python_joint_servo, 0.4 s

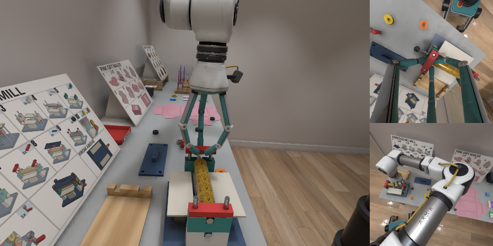R joints 86 56 -106 107 -99 72 161, 445 -225 135, 1 -1 -100, 32 95 0, 20, tips 0 -20 199, 12 8 198, -12 8 198. Torso joints 461. Base. Camera 633 127 364, -34 -86 -38, -93 35 5
arm.servo_j([1.504, 0.979, -1.857, 1.859, -1.729, 1.254, 2.814])
arm.gripper.move(0.020)
arm.move_thumb(0.000, -0.020, 0.199)
arm.move_index(0.012, 0.008, 0.198)
arm.move_middle(-0.012, 0.008, 0.198)
torso.move(0.461)
base.move(0.000, 0.000, 0.000)

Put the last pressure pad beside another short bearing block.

arm.servo_j([1.521, 0.977, -1.885, 1.861, -1.725, 1.238, 2.818])
arm.gripper.move(0.005)
arm.move_thumb(0.000, -0.010, 0.196)
arm.move_index(0.012, 0.001, 0.197)
arm.move_middle(-0.012, 0.001, 0.197)
